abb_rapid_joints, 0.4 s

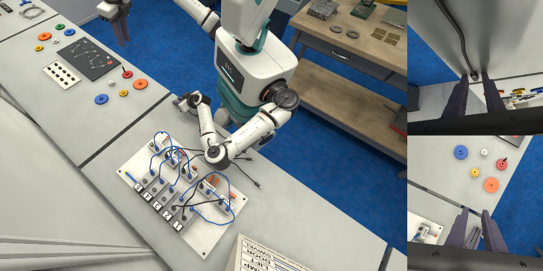R joints 133 41 -100 75 -70 115 84, 477 -302 1221, 9 -9 -99, -76 -65 -1, 27. L joints 72 11 -104 117 -154 48 57, 327 -193 867, 26 -72 -64, 94 33 0, 27. Torso joints 350. Base. Camera 527 524 1767, -23 -44 -87, -89 45 0
T_ROB_R: MoveAbsJ [133.1,40.8,-100.2,75.4,-70.1,114.6,84.3], vmax, fine, tool0;
T_ROB_R: g_MoveTo 27.0;
T_ROB_L: MoveAbsJ [72.4,10.7,-103.7,116.5,-153.6,47.8,56.9], vmax, fine, tool0;
T_ROB_L: g_MoveTo 27.4;
Set_torso [349.6];
Set_base [0.0,0.0,0.0];

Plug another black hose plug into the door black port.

T_ROB_R: MoveAbsJ [133.1,40.8,-100.2,75.3,-70.1,114.6,84.2], vmax, fine, tool0;
T_ROB_L: MoveAbsJ [72.4,10.6,-103.9,116.2,-153.4,47.8,56.8], vmax, fine, tool0;
T_ROB_L: g_MoveTo 0.4;
